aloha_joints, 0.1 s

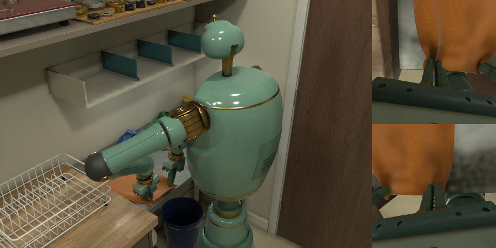R joints 37 6 -85 104 64 -106 -60, 252 86 890, 9 21 -97, 7 -98 -21, 4. L joints 67 64 -118 130 55 -58 -84, 253 224 889, 9 -22 -97, -7 -98 21, 6. Torso joints 444. Base. Camera -634 1103 1919, 54 -69 -48, -79 -61 -1
[1.173, 1.111, -2.054, 2.276, 0.965, -1.017, -1.467, 0.05, 0.650, 0.107, -1.475, 1.819, 1.110, -1.847, -1.048, 0.04, 0.444, 0.000, 0.000, 0.000]

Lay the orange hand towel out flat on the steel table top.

[1.166, 1.112, -2.055, 2.276, 0.956, -1.015, -1.464, 0.07, 0.646, 0.108, -1.479, 1.818, 1.103, -1.843, -1.049, 0.05, 0.444, 0.000, 0.000, 0.000]
